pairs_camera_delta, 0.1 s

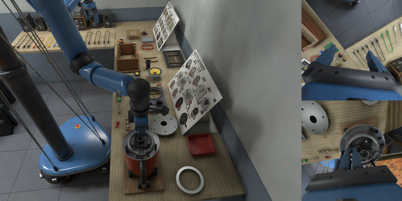R -37 125 760, 0 71 70, 11 70 -71, 10. L -439 -608 1422, 0 71 70, -80 -42 43, 94. Base. Camera 841, 0 -71 -70

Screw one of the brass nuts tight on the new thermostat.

R: position x=+0 y=-4 z=-4 rotation rx=+0.2 ry=+0.2 rz=+0.2 grip=+15 | L: position x=+0 y=+0 z=+0 | base forward=+0 left=+0 turn_left=+0.0
